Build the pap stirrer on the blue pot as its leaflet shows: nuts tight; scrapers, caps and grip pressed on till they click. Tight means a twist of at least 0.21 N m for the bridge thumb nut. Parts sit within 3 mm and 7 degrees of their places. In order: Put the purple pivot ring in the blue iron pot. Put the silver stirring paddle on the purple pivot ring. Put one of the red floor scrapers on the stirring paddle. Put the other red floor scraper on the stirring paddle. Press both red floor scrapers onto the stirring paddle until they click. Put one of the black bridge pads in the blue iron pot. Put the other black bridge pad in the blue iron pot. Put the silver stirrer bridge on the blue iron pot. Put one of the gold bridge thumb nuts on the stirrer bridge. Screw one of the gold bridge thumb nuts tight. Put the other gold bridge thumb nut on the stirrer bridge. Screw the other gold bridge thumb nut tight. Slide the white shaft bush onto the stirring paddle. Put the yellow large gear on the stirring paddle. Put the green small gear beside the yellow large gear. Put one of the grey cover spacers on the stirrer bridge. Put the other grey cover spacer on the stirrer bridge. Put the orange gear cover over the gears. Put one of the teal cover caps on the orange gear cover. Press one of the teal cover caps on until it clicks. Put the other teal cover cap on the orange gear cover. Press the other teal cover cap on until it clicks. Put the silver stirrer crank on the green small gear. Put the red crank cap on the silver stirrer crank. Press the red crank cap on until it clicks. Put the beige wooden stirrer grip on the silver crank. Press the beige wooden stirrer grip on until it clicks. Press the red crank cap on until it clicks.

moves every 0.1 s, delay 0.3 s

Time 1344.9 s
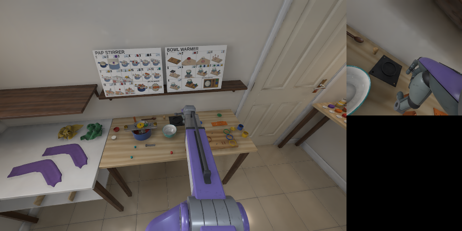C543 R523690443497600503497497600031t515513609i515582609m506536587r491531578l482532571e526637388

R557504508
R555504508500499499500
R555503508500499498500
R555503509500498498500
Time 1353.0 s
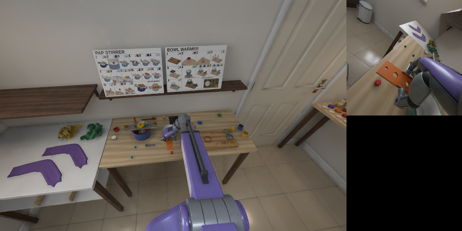C543 R490700393503600500402503483018t517521606i517575605m507532570r492529565l483531557e517643377

R498517499
R500508500
hold
hold
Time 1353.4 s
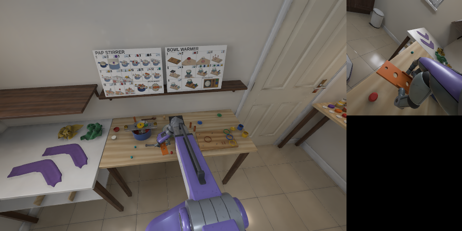C543 R481707388502600501404502471018t517521606i517575605m507532570r492529565l483531557e510650375

hold
hold
R502500500
hold
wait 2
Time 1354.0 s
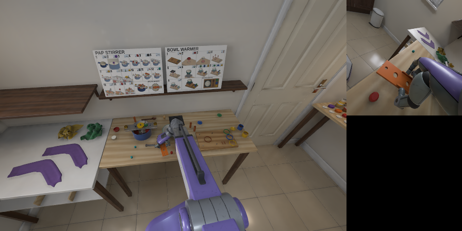C543 R481710388502600500404502471018t517521606i517575605m507532570r492529565l483531557e510652376

R500508499
R500517499500501501500t501511496i501490497r499500498
R500520499501501501500
R501517499501501501500
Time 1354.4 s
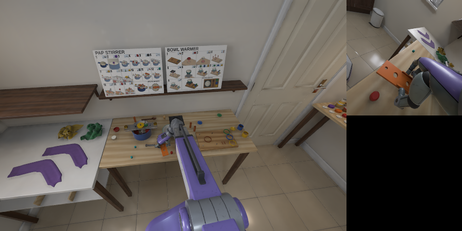C543 R481710388502600500404502471018t517521606i517575605m507532570r492529565l483531557e510652376

R501512499
R500508500
R500504500
hold
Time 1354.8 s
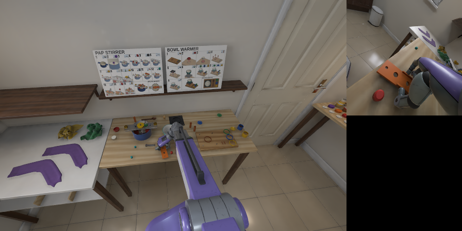C543 R481718388501600501404501472018t517521606i517575605m507532570r492528565l483531557e510658375

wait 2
Rt501506498i501495498r500500499
Rt499500500i500500501r501500500l501500500
Rt500499500i500501500r499500500l499500500
Rr499500500l499500500
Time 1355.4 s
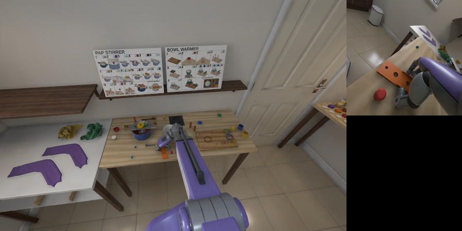C543 R481720388501600501404501472018t517521606i517575605m507532570r492528565l483531557e510661375

Rt500499500i500500499l500500501
Rt500499501i500501500l501500500
Rt499494502i499504502m500500501l501500501
Ri499505503m500501508r500500504l500500506
